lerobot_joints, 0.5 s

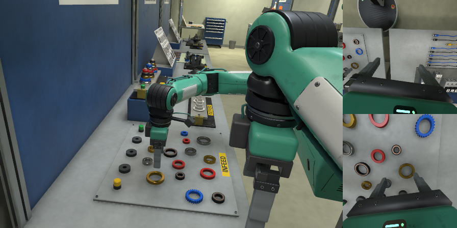R joints 80 16 -81 94 80 -97 68, 557 16 72, 0 -1 -100, -16 99 0, 76. L joints 121 86 -82 133 -60 115 -125, 320 389 293, 0 -1 -100, 0 100 -1, 110. Torso joints 605. Camera 379 703 537, 19 -90 -40, -97 -24 7
{"right_j1.pos": 79.6, "right_j2.pos": 15.7, "right_j3.pos": -80.8, "right_j4.pos": 94.4, "right_j5.pos": 80.5, "right_j6.pos": -97.3, "right_j7.pos": 68.2, "right_grip.pos": 69, "left_j1.pos": 120.8, "left_j2.pos": 85.8, "left_j3.pos": -81.9, "left_j4.pos": 133.3, "left_j5.pos": -59.6, "left_j6.pos": 115.1, "left_j7.pos": -125.2, "left_grip.pos": 100, "t1.pos": 605.3}

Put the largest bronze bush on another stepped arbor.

{"right_j1.pos": 77.0, "right_j2.pos": 12.7, "right_j3.pos": -83.3, "right_j4.pos": 91.4, "right_j5.pos": 77.3, "right_j6.pos": -93.9, "right_j7.pos": 68.3, "right_grip.pos": 69, "left_j1.pos": 120.9, "left_j2.pos": 85.7, "left_j3.pos": -81.9, "left_j4.pos": 133.2, "left_j5.pos": -59.4, "left_j6.pos": 115.2, "left_j7.pos": -125.1, "left_grip.pos": 100, "t1.pos": 604.0}
